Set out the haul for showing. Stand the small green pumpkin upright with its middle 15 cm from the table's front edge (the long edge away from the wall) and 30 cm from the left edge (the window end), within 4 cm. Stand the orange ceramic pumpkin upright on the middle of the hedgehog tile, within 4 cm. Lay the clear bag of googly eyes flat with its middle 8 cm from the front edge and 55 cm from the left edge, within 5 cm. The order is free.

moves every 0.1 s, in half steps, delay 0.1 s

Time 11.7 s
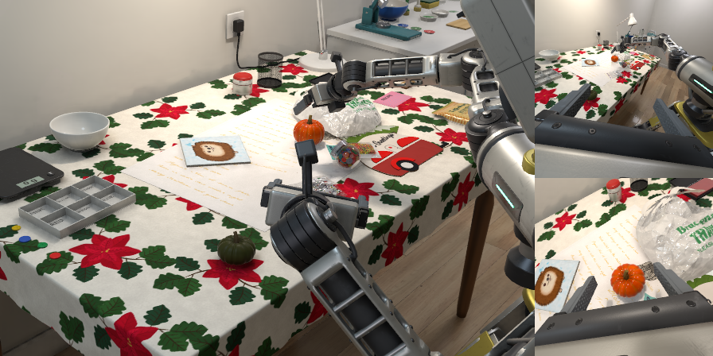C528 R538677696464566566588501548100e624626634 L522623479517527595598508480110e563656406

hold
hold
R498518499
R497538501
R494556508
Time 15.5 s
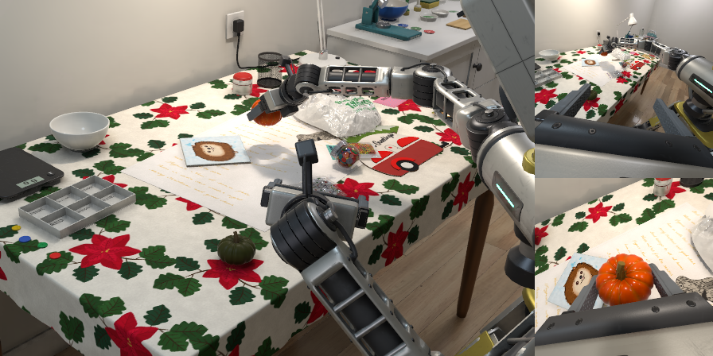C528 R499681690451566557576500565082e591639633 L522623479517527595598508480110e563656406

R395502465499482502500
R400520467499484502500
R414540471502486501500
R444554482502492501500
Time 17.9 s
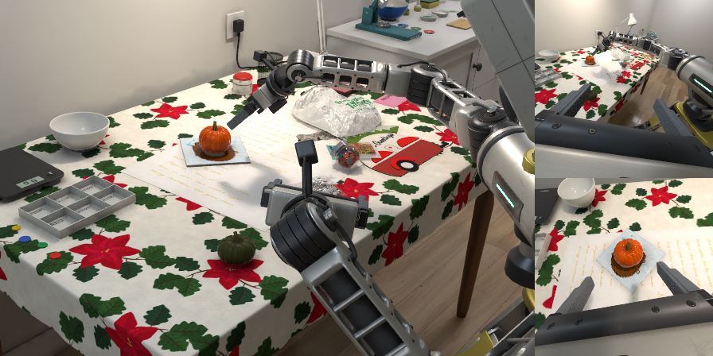C528 R494673663440575529538494592110e598636635 L522623479517527595598508480110e563656406

R559502453497466483500
R559502453496466485500
R561504452496466485500e549490504
R563504453496466485500e546496502
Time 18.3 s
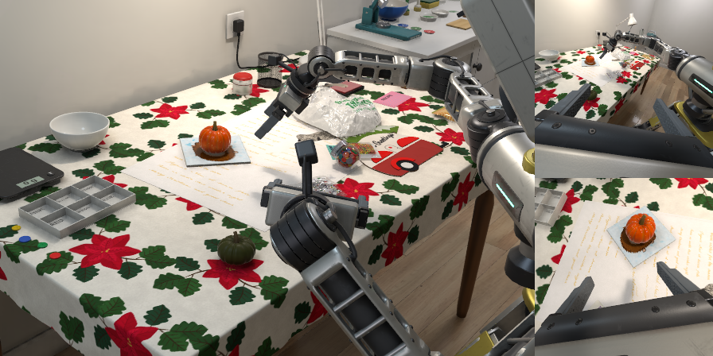C528 R508673652444582513513493599110e610632636 L522623479517527595598508480110e563656406

R562504455496464485500
R562504455497464483500
R562506455497466483500
R562510455496466485500
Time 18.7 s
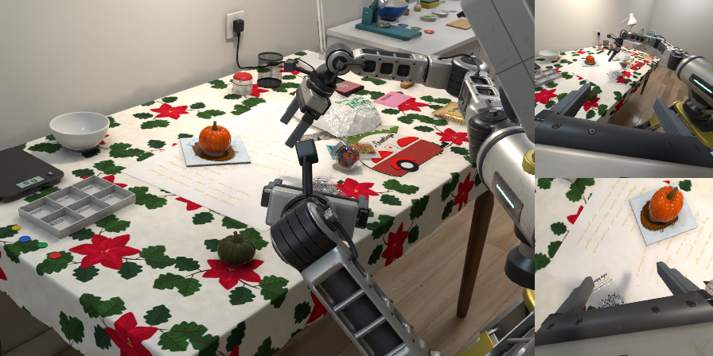C528 R521674642453588498487495599110e619631635 L522623479517527595598508480110e563656406

R562516455496466485500
R562526455498468486500
R561536456498472486500
R549538468498480490500
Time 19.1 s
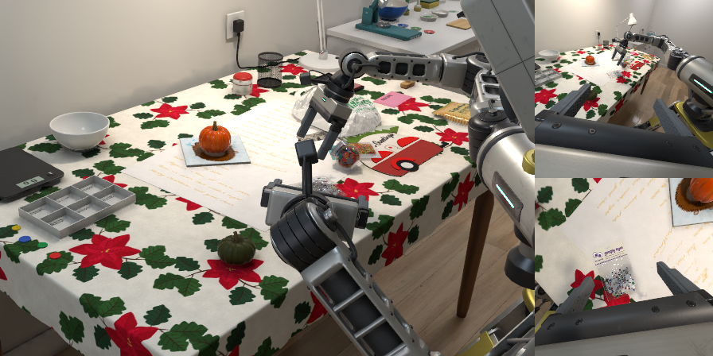C528 R535679633464592487464499593110e627629634 L522623479517527595598508480110e563656406

R531532477e522502495
R514518489
R504506497
hold
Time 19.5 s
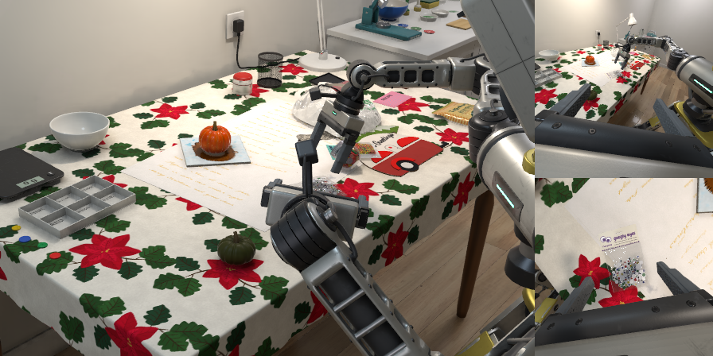C528 R539684630466593485460500592110e630629633 L522623479517527595598508480110e563656406

hold
R496516498
R491536496
R487556494
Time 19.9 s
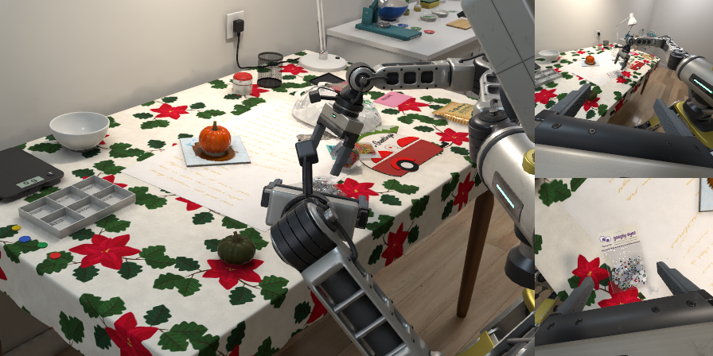C528 R538688629466593485460500592110e628629634 L522623479517527595598508480110e563656406

R486566491500502500500
R490560493
R495544497
R498530499
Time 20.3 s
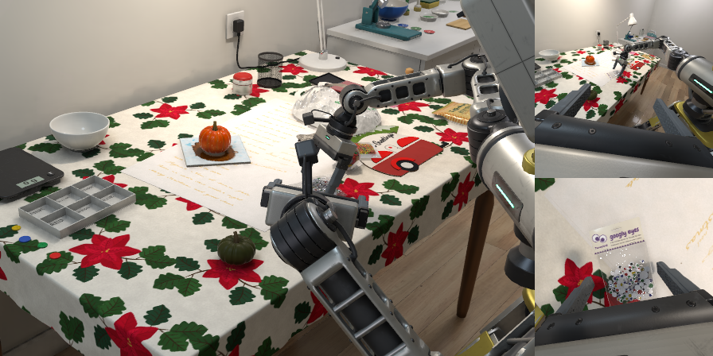C528 R536700628466593485461500592110e624630635 L522623479517527595598508480110e563656406

R500522500
R500512500
hold
hold
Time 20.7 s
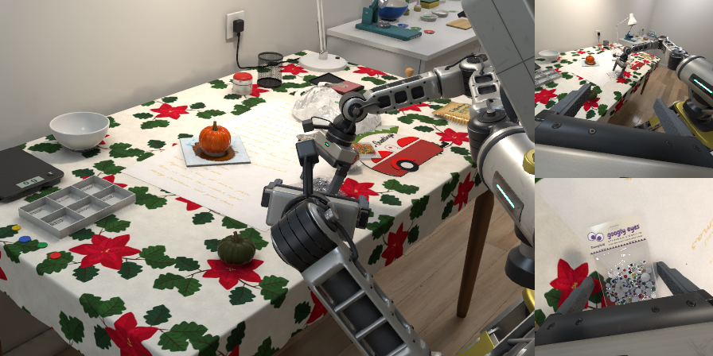C528 R536702628465593486461499592110e624630635 L522623479517527595598508480110e563656406

hold
R502504501
R502500501498500499460
R500500500498500499460
R501500498498500499460
R502500496498500499490
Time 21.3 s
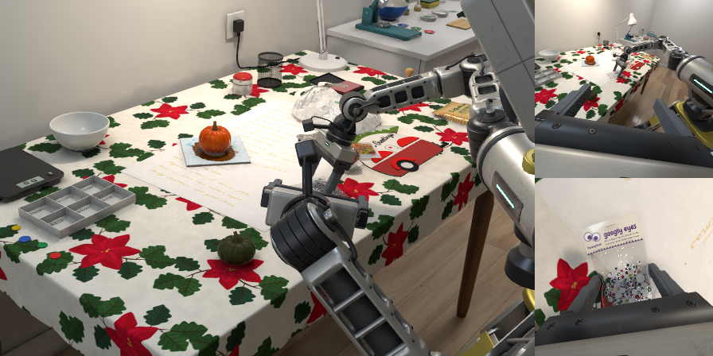C528 R536702628465593486461499592060e624630635 L522623479517527595598508480110e563656406

R501500498498500499490
R500500500499500497490
R500500500500500500490
R500500500500500500490
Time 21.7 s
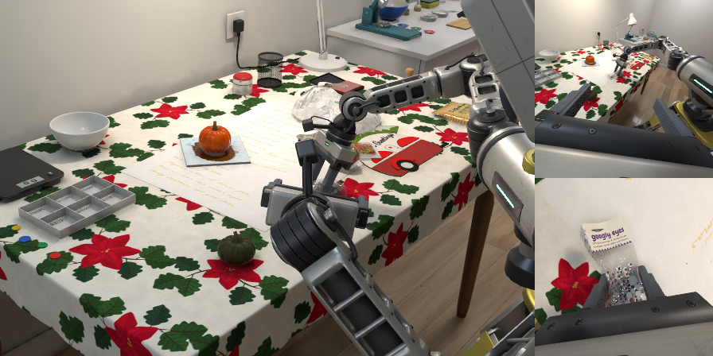C528 R536702628466593485461500592050e624630635 L522623479517527595598508480110e563656406

hold
R500502500500500500497
hold
hold
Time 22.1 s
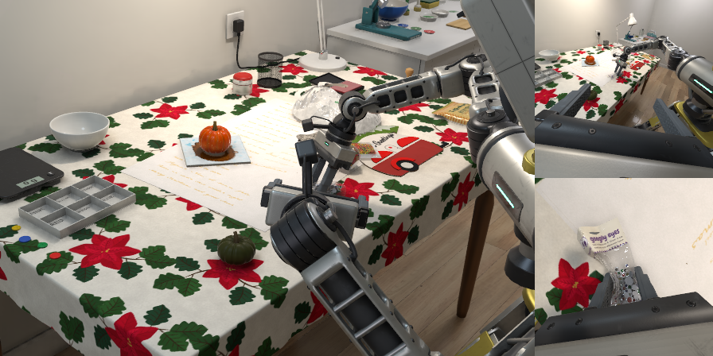C528 R536702628466593485461500592038e624630635 L522623479517527595598508480110e563656406

R500500500
R500488500
R500474500
R500460500500500500503e514504498
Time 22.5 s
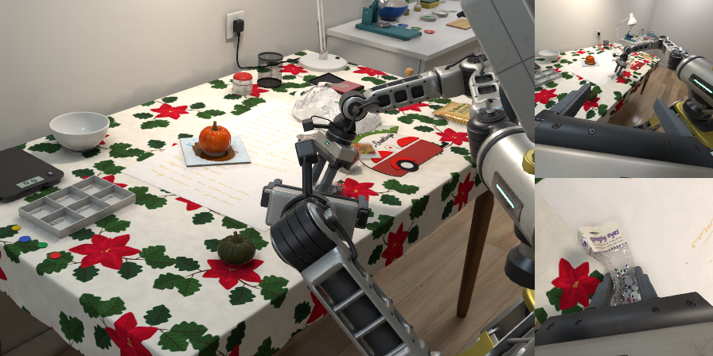C528 R536700628466593485461500592038e624629635 L522623479517527595598508480110e563656406

R500452500
R497456501500500500497
R500468500
R500482500
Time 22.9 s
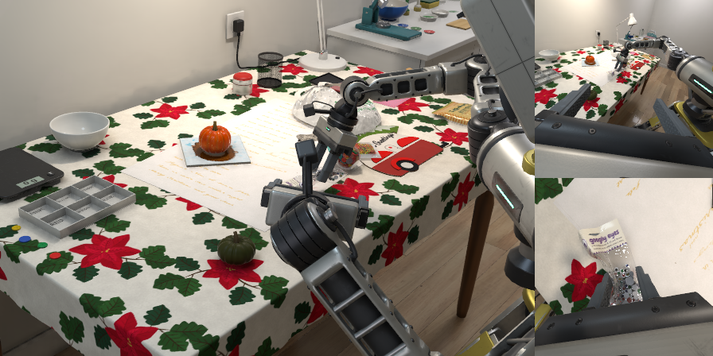C528 R536691628466593486461500592038e626630634 L522623479517527595598508480110e563656406

hold
hold
hold
hold
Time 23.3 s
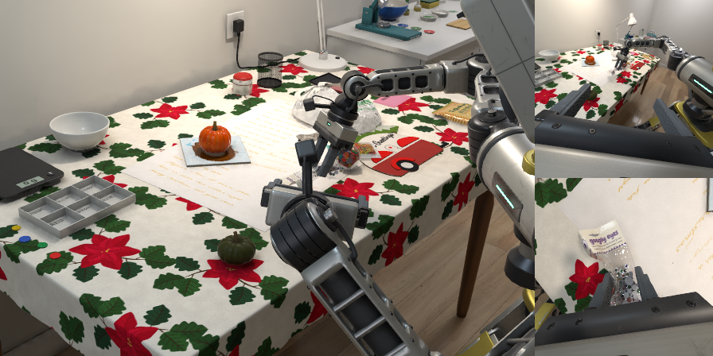C528 R536690628466593485461500592038e626630634 L522623479517527595598508480110e563656406

hold
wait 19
R503492488
R507486472500498500500
R513482455500494500500
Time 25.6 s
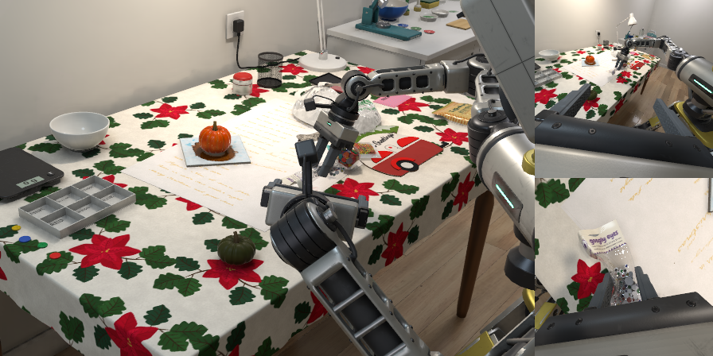C528 R537688625466593485460500592038e627629634 L522623479517527595598508480110e563656406

R515484441500490500500
R519488425500488500500
R523492411500486500500e505500498
R526504406500484500500e500504500
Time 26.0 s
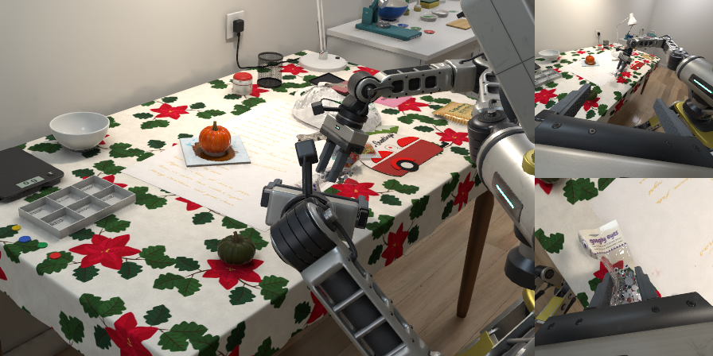C528 R541685609467593483452500588038e629629633 L522623479517527595598508480110e563656406

R528518411500482500500e499506502
R525538434498486499500e493500501
R522552460498490499500
R516552481
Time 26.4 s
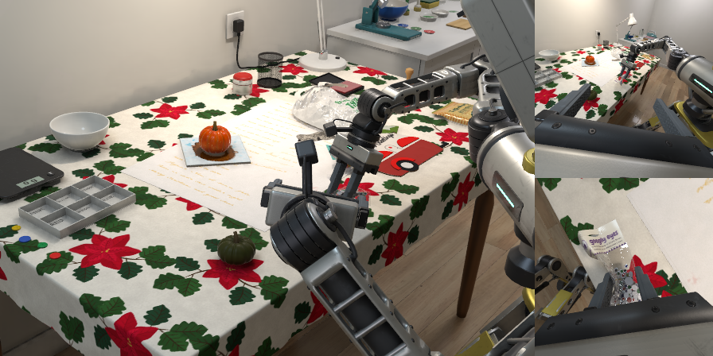C528 R546693594470593479443500582038e628629634 L522623479517527595598508480110e563656406

R511544496
R506532501
R505522503500500500540
R503512504500500500540
